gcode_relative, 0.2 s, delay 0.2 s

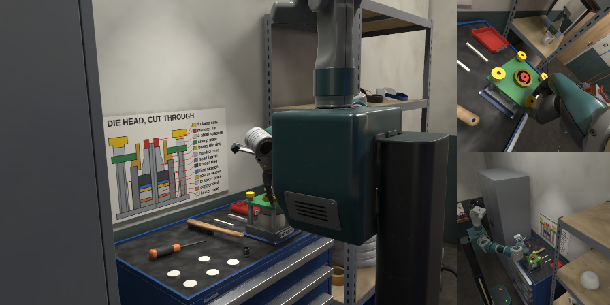R 411 -283 154, 1 0 -100, 15 -99 0, 12, tips 13 28 124, 15 66 125, 7 45 62, -10 43 56, -22 42 51. Base. Camera -296 634 496, 69 -70 -16, -72 -70 -4

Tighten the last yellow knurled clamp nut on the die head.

G91 G1 X0.3 Y0.9 Z-0.2 A0.2 B-0.2 C-0.9 S10.6
M100 (thumb) -5.8 -16.2 4.4
M100 (index) -2.1 15.1 3.8
